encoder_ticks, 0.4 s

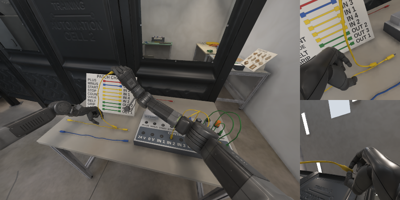R joints 69 -1 -63 57 36 45 -10, 598 186 1196, 65 70 29, -50 10 86, 1, tips 18 34 106, 19 55 108, 7 45 63, -10 43 56, -22 42 51. L joints 70 65 -76 85 99 -45 3, 544 328 884, -9 -33 -94, -97 25 0, 17, tips 15 -24 124, 15 -69 125, 7 -43 74, -10 -40 66, -21 -39 59. Torso joints 279. Base. Head 0 34. Camera 107 3 1383, 79 0 -61, 0 -100 0
2828,2031,1327,2696,2452,2563,1935,1,18,34,106,19,55,108,7,45,63,-10,43,56,-22,42,51,2850,2786,1187,3015,3179,1538,2085,17,15,-24,124,15,-69,125,7,-43,74,-10,-40,66,-21,-39,59,279,0,0,2048,2047,2440

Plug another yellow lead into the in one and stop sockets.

2847,2015,1304,2657,2477,2583,1931,0,20,49,98,22,40,98,7,45,64,-10,43,56,-22,42,51,2849,2785,1187,3015,3179,1539,2085,17,15,-24,124,15,-69,125,7,-43,74,-10,-40,66,-21,-39,59,280,0,0,2048,2046,2440
